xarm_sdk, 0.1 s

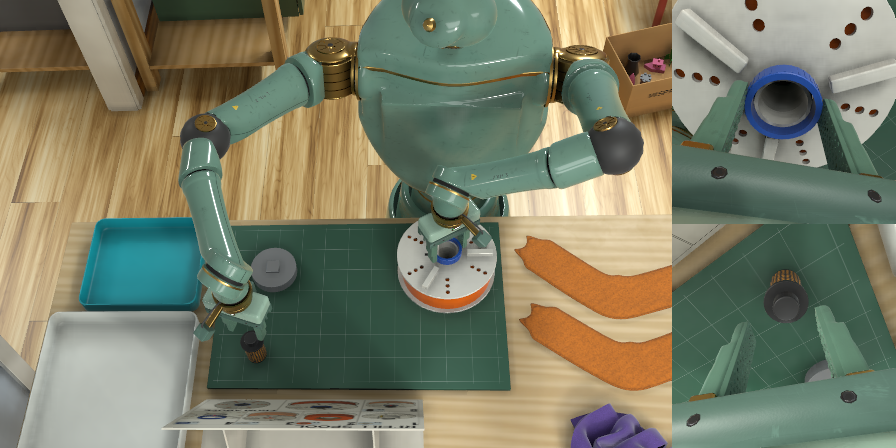R 601 -354 135, 0 0 -100, -24 -97 0, 50. L 377 9 99, 0 -1 -100, 56 -83 1, 58. Base. Camera 1274 23 1571, -53 -14 -83, -12 99 -9
right.set_servo_cartesian([600.7, -354.3, 135.3, 179.9, 0.0, -13.8])
right.set_gripper_position(387)
left.set_servo_cartesian([377.3, 8.8, 99.1, 179.6, 0.1, 34.4])
left.set_gripper_position(447)
base.move(0.0, 0.0, 0.0)

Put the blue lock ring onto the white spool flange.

left.set_servo_cartesian([377.8, 8.6, 96.6, 179.6, 0.1, 34.4])
left.set_gripper_position(370)
base.move(-0.1, 0.0, 0.0)
